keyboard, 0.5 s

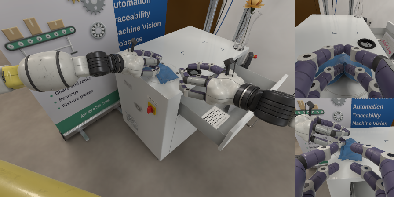R 179 420 560, -55 26 79, 82 0 57, 29, tips 30 -27 235, 29 27 235, -29 27 234, -29 -28 235. L 45 467 740, 73 34 59, 63 0 -78, 0, tips 29 7 236, 29 -12 236, -29 -13 236, -29 12 236. Camera 1401, 0 71 70, 100 0 0

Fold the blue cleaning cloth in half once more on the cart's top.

R> x1 L> d14 r74 w21
